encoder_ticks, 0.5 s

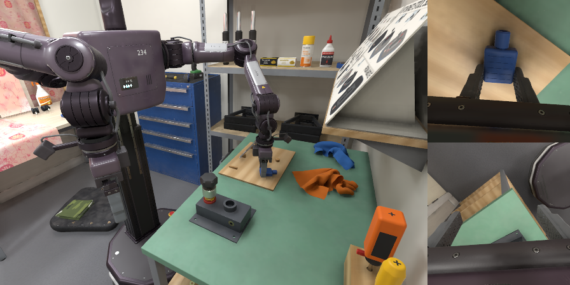R joints 126 54 -129 111 -74 15 -109, 450 -275 220, 0 0 -100, -95 31 0, 110. L joints 91 44 -124 86 -56 3 -11, 498 287 23, 0 0 -100, 60 -80 0, 41. Torso joints 732. Camera 873 -403 534, -61 66 -44, 74 67 -4
3479,2657,576,3316,1208,2223,807,110,3083,2554,634,3026,1408,2079,1927,41,732

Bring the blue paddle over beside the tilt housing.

3471,2656,597,3373,1241,2171,839,70,3120,2563,655,3059,1353,2089,1966,31,732
